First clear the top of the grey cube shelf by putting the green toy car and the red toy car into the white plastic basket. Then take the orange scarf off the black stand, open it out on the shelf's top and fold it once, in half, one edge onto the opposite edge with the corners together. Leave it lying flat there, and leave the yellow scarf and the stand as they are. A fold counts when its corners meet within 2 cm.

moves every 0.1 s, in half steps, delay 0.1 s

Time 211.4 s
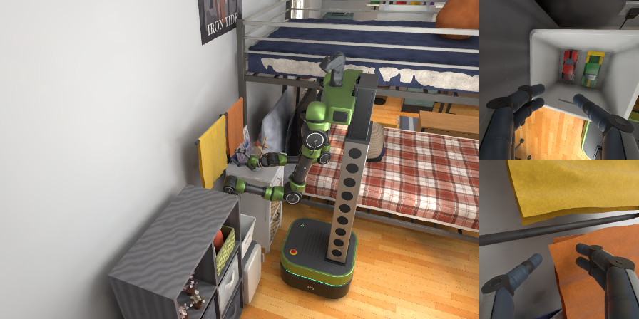C533 R485770686408462512537407495050t500466646i512533647m488533647e624786705 L480830613488595470535533588043t500531646i512470647m488470646e566783606

R487488503
R493486504
R498488501
R501490502
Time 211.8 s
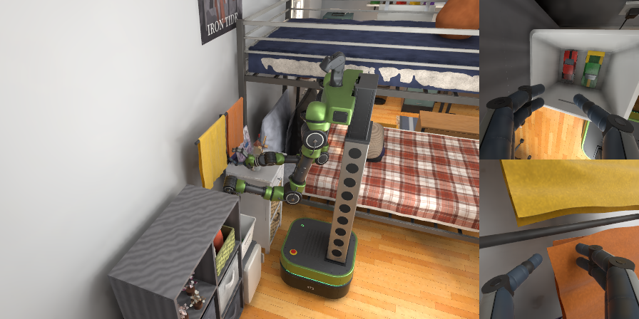C533 R483768686408463512537407495050t500466646i512533647m488533647e622785704 L480830613488595470535532588043t500531646i512470647m488470646e566783606

R503492500
hold
hold
hold
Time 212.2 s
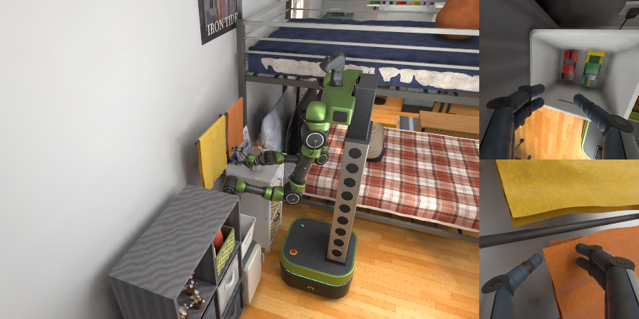C533 R483767686408463512537407495050t500466646i512533647m488533647e622785704 L480830613488595470535532588043t500531646i512470647m488470646e566783606

hold
Rt500505500i500495500m500495500
hold
Rt500505500i500495500m500495500
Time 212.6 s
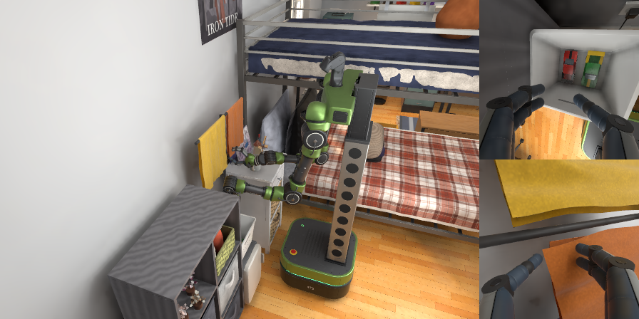C533 R483767686408463512537407495046t500468646i512531647m488531647e622785704 L480830613488595470535532588043t500531646i512470647m488470646e566783606

Rt500505500i500495500m500495500
Rt500505500i500495500m500495500
Rt500505500i500495500m500495500
Rt500505500i500495500m500495500
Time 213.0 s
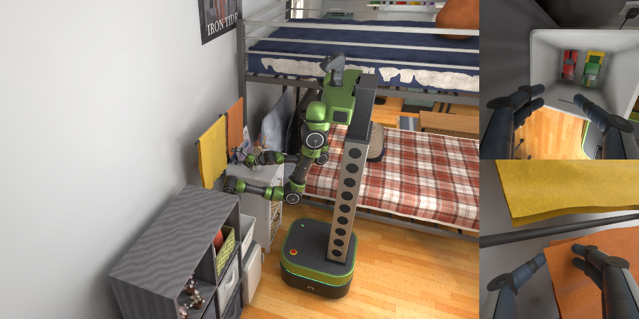C533 R483767686408463512537407495034t500474646i512525647m488525647e622785704 L480830613488595470535533588043t500531646i512470647m488470646e566783606

Rt500505500i500495500m500495500
Rt500505500i500495500m500495500
Rt500505500i500495500m500495500
Rt500505500i500495500m500495500
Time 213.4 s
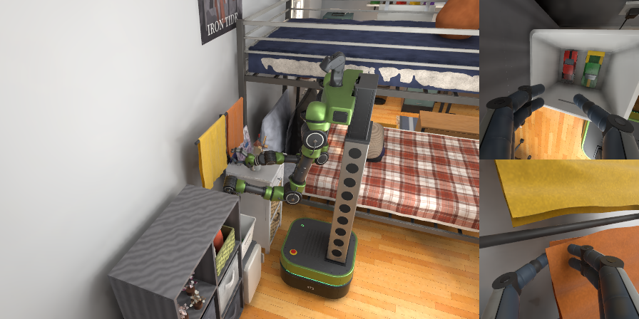C533 R483767686408463512537407495023t500480646i512520647m488520647e622785704 L480830613488595470535533588043t500531646i512470647m488470646e566783606

Rt500505500i500495500m500495500
Rt500505500i500495500m500495500
Rt500505500i500494500m500494500
Rt500505500i500494500m500494500
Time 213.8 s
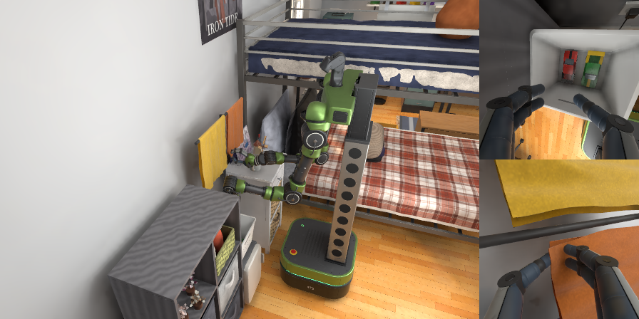C533 R483767686408463512537407495011t500486646i512514647m488514647e622785704 L480830613488595470535532588043t500531646i512470647m488470646e566783606

Rt500505500i500494500m500494500
Rt500505500i500494500m500494500
Rt500505500i500494500m500494500
Rt500505500i500494500m500494500
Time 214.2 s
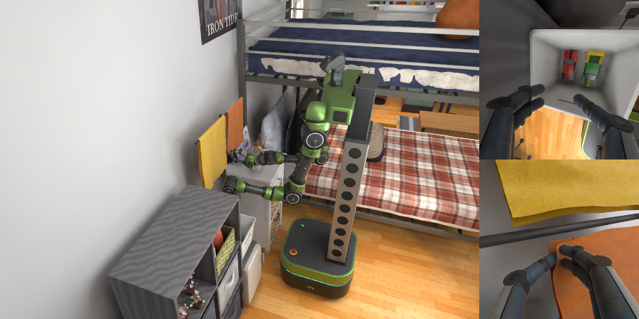C533 R483767686408463512537407495000t500492646i512507647m488507647e622785704 L480830613488595470535533588043t500531646i512470647m488470646e566783606

Rt500505500i500494500m500494500
Rt500503499i500497499m500497499
Rt500515493i500487494m500487494
Rt500527483i500478487m500477487
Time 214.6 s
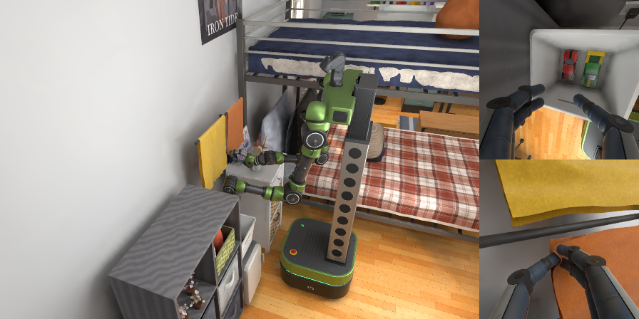C533 R483767686408463512537407495000t500493647i512505648m488505648e622785704 L480830613488595470535533588043t500531646i512470647m488470646e566783606

Rt500534476i500471483m500471483
Ri500472483m500472483
hold
hold
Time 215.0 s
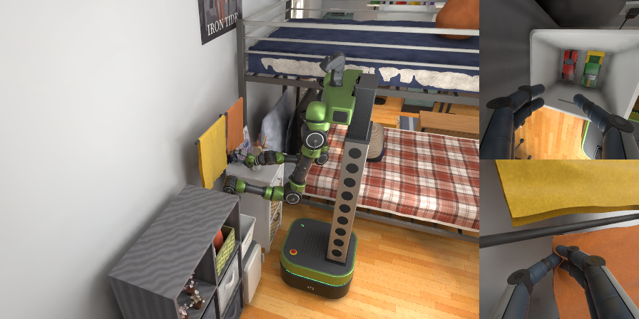C533 R483767686408463512537407495000t500495646i512503647m488504647e622785704 L480830613488595470535533588043t500531646i512470647m488470646e566783606

hold
hold
hold
hold
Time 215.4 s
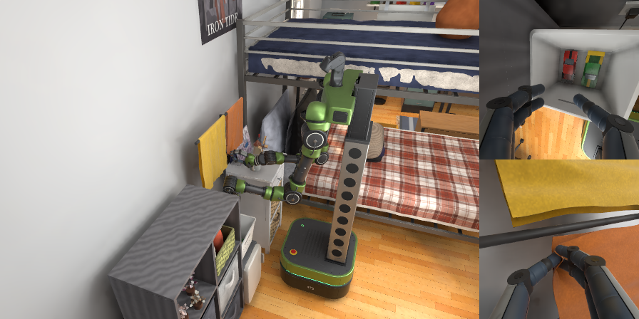C533 R483767686408463512537407495000t500495646i512503647m488504647e622785704 L480830613488595470535533588043t500531646i512470647m488470646e566783606

hold
hold
R504494499 Lt500503500i500497500m500497500
R507488499500502500500 Lt500512500i500488500m500489500
R514480498500504500500 Lt500514500i500486500m500486500
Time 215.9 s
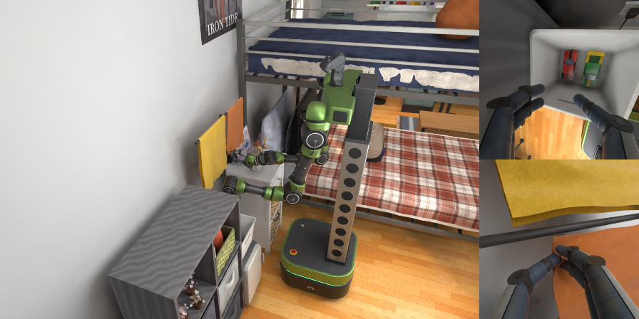C533 R483767686408463512537407495000t500495646i512503647m488503647e622785704 L480830613488595470535533588046t500532646i512469647m488469647e566783606

R520472498 Lm500489500
R524464497501506502500
R526456496501508502500
R529446496498510501500
